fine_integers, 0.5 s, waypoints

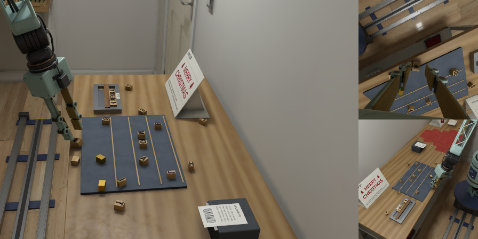R 679 162 70, 20 -20 -96, 97 15 18, 46. Base. Camera -185 -690 820, 77 40 -51, 50 -86 7
67857,16189,6979,18778,21419,-274,4551,0,0,0

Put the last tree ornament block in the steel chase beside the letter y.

67511,15989,6379,18872,21505,-653,4551,24,42,1
